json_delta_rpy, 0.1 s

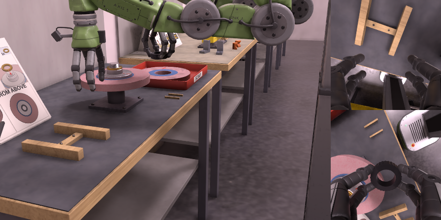R 461 -29 193, -1 0 -100, -90 43 0, 41, tips 19 -28 146, 18 29 146, -18 28 146, -18 -27 146. L 514 326 180, 0 0 -100, 29 -96 0, 80, tips 18 48 147, 18 -48 147, -18 -48 147, -18 48 147. Base. Camera -48 1185 439, 35 -88 -33, -93 -37 -2

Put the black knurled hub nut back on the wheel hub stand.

{"right": {"position": {"x": 5.1, "y": 1.0, "z": 0.5}, "rotation": {"roll": 0.0, "pitch": 0.0, "yaw": 4.1}, "grip": 0.21}}
